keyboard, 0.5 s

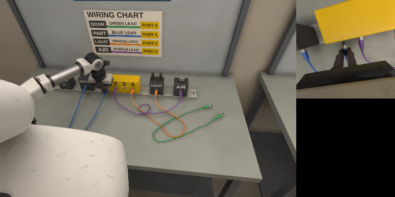R -255 705 795, 3 98 21, 99 0 -12, 13. Base. Camera 762, -2 70 72, 100 3 0

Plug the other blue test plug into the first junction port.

> d1 w12 x13
